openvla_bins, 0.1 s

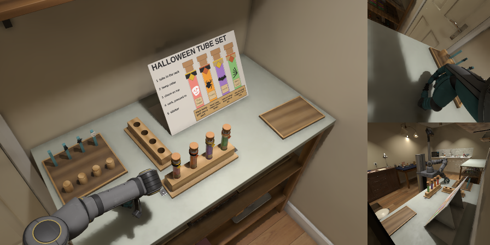R -213 277 1037, -5 66 75, -95 -27 17, 12, tips 14 21 91, 15 54 92, 6 37 58. Base. Camera 960, 0 -67 -74

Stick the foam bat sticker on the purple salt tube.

128 124 124 128 128 128 29 128 128 128 128 128 128 128 128 128 128 128 128
